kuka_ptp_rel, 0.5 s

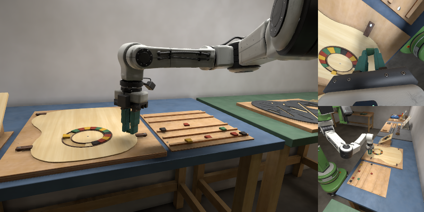R joints 39 81 -98 127 79 -87 -37, 742 135 53, -1 3 -100, -81 -59 -1, 22. Torso joints 426. Base. Camera 167 315 295, 87 -42 -27, -43 -90 4

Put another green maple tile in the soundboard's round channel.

PTP_REL {A1 -18.52, A2 1.01, A3 1.78, A4 -18.25, A5 2.70, A6 4.56, A7 -39.48}
GRIP(12.3)
SET_torso({t1 -1.2})
